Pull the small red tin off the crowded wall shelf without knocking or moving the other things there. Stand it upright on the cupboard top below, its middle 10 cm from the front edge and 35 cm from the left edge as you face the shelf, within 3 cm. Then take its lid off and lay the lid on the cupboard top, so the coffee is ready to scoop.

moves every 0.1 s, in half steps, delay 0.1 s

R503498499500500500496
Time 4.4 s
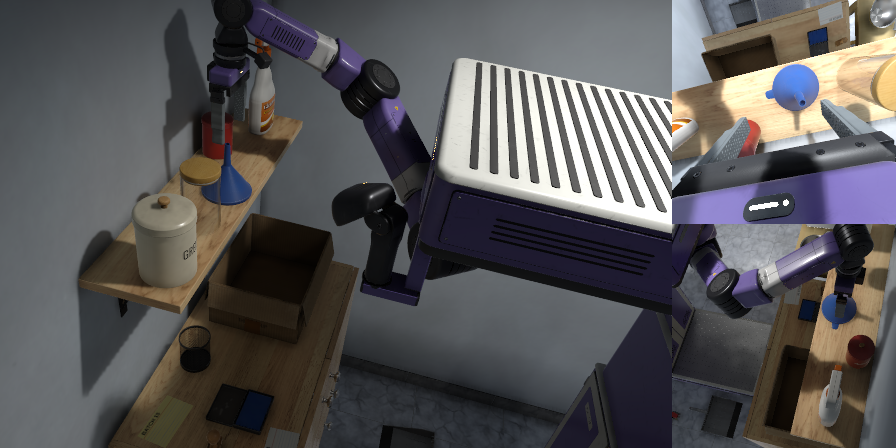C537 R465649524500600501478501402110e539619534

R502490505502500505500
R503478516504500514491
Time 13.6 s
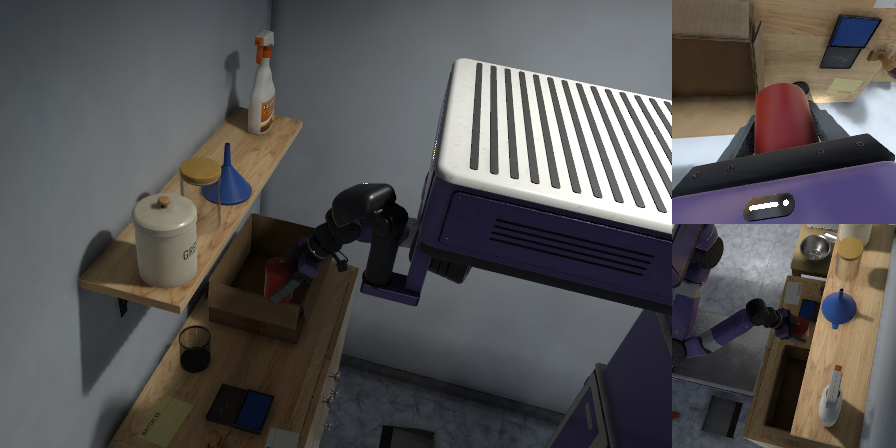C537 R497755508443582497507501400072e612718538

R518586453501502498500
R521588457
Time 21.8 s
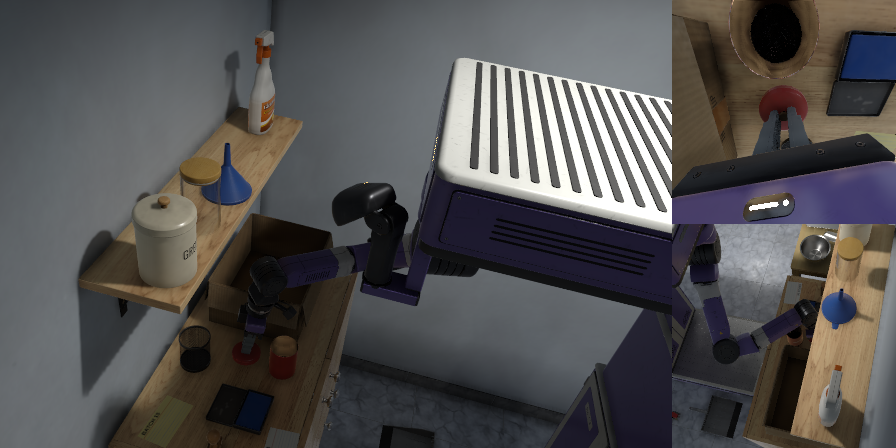C537 R482799496483598501504501400013e570730533

R502532501
R503520499
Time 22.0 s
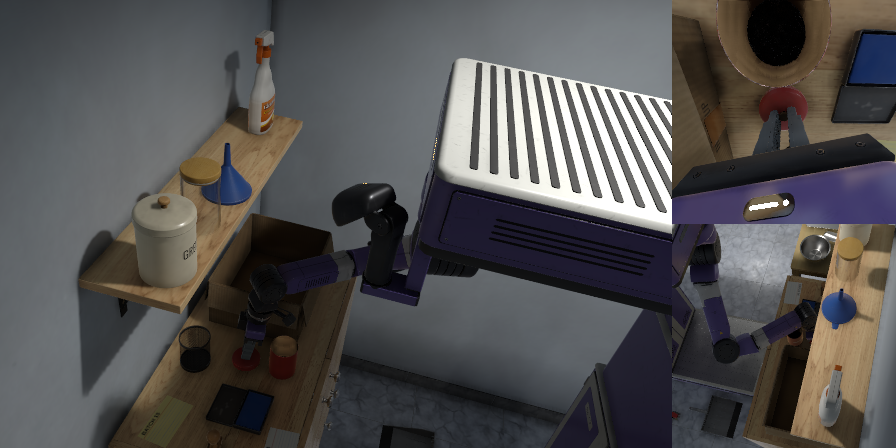C537 R482804496482598501504502400013e570732532

R500510500
hold
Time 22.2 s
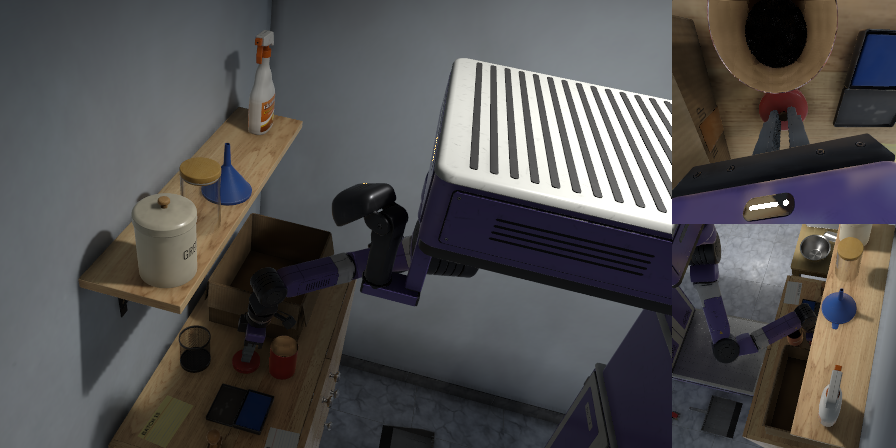C537 R482806496482598501504501400013e571733531

hold
R500500500500500500519
hold
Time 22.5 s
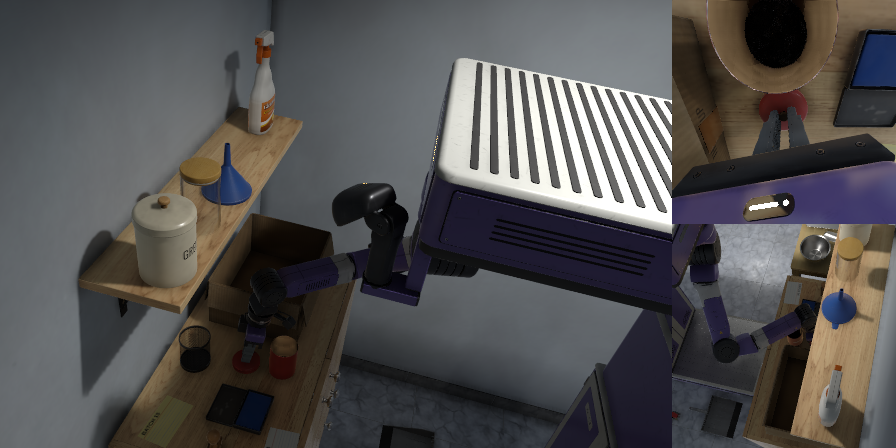C537 R482806496482598501504501400013e571733531

hold
hold
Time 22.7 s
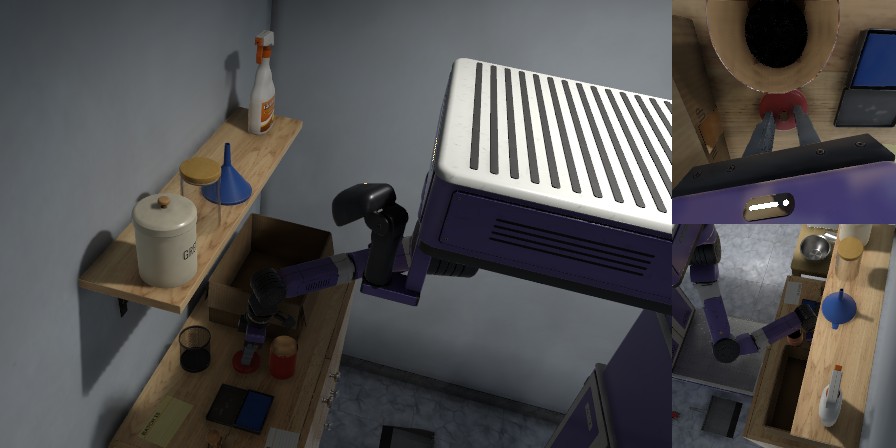C537 R482806496482598501504501400032e571733531

R502484501500500500504
R500464500
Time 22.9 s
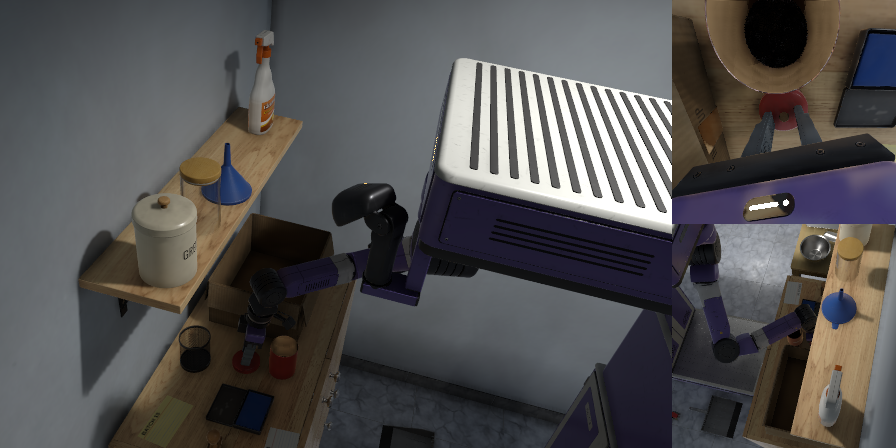C537 R482806496482598501504501400037e571733531

R500438500500500500509
R501416498
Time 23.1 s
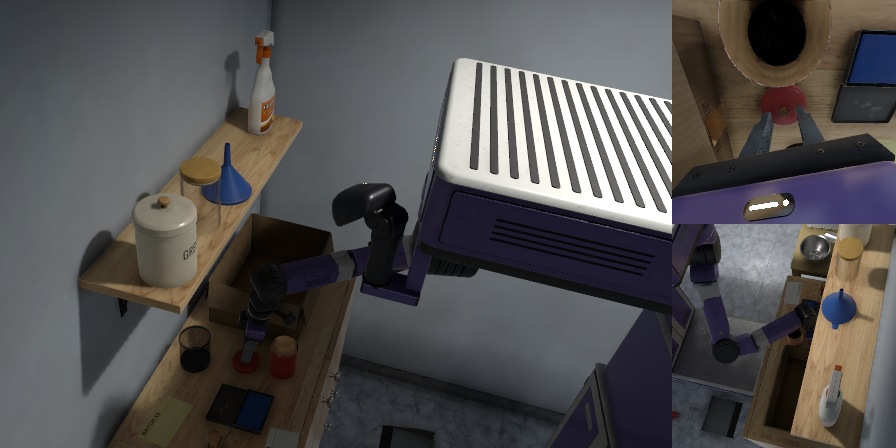C537 R482799496482598501504501400045e570731533

R506402500500500500509e489468526
R511398499
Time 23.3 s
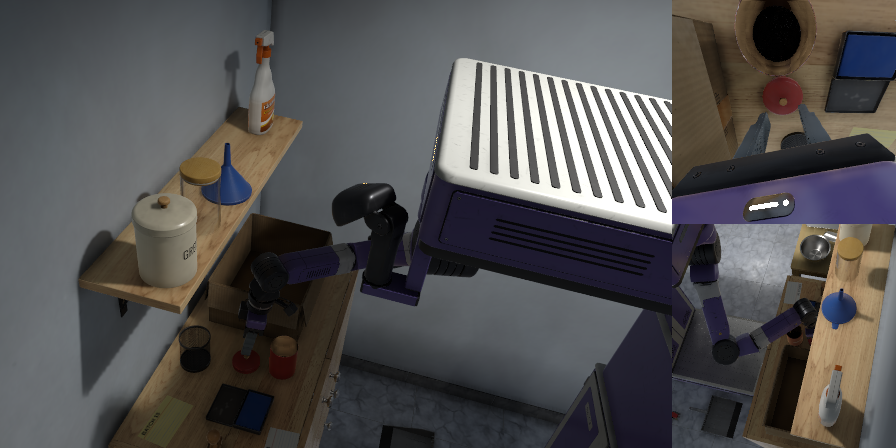C537 R483791496482598501504501400054e570729534

R514406496500500500506
R512422496
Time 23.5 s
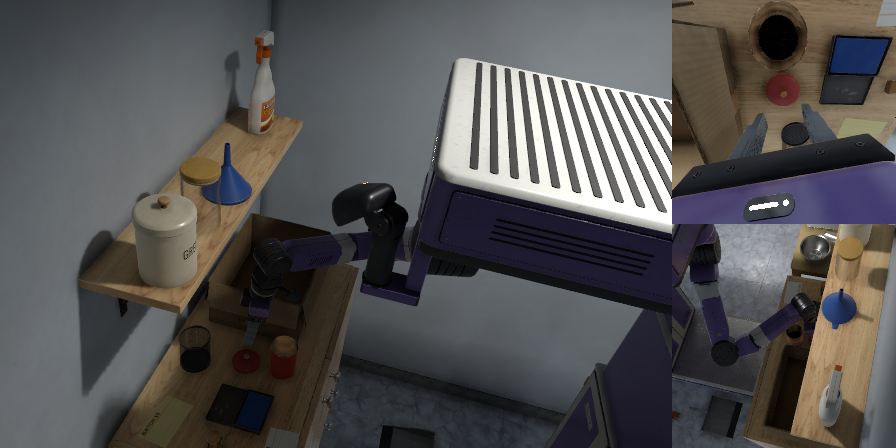C537 R484780496482598501504501400061e569726537

R508448496
R503478497
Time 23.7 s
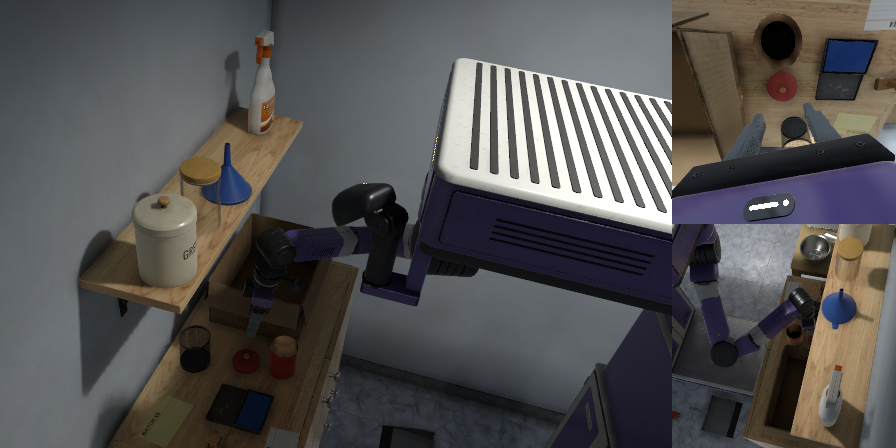C537 R485772496481598501504502400060e568723539

hold
hold
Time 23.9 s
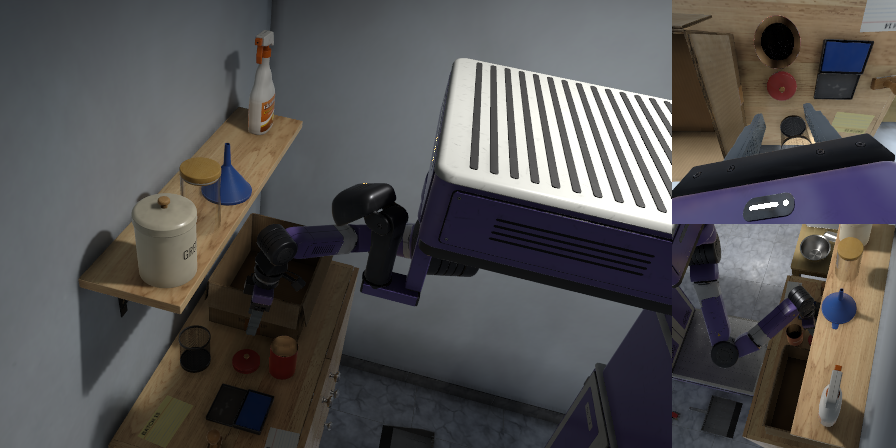C537 R485771496482598501504501400060e567722539

hold
hold
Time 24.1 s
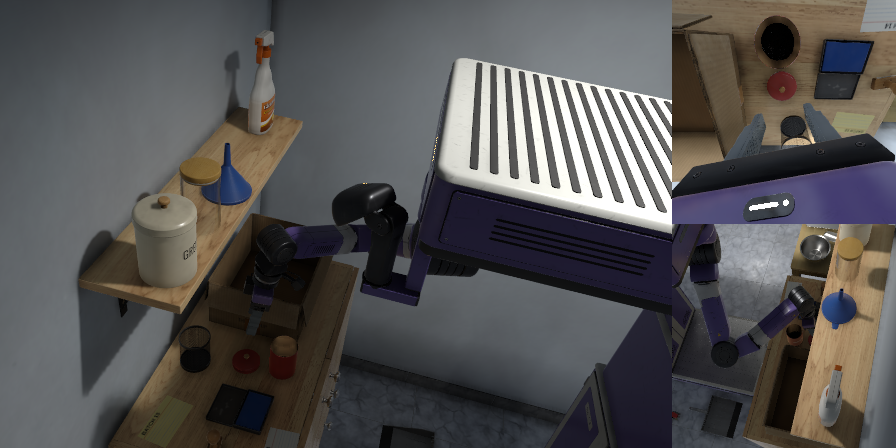C537 R485771496482598501504501400060e567722539

hold
hold
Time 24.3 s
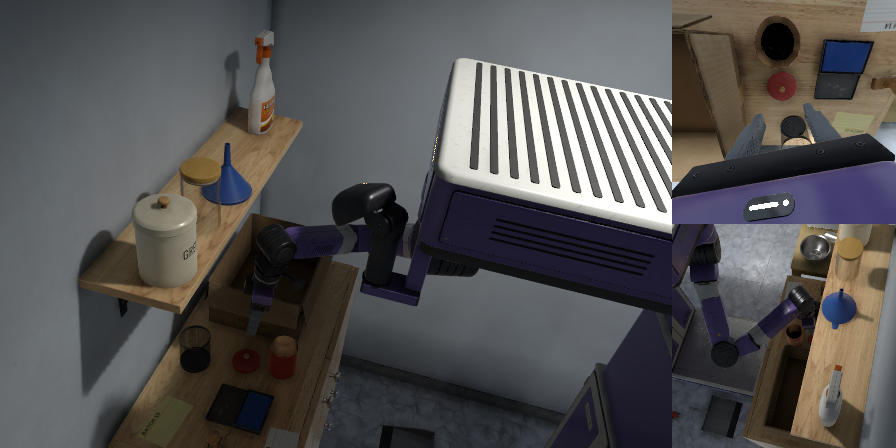C537 R485771496482598501504501400060e567722539

hold
hold
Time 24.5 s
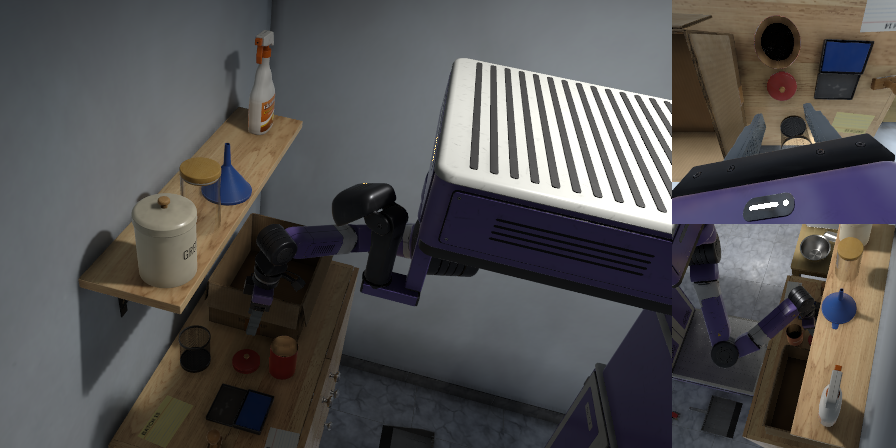C537 R485771496482598501504501400060e567722539

done
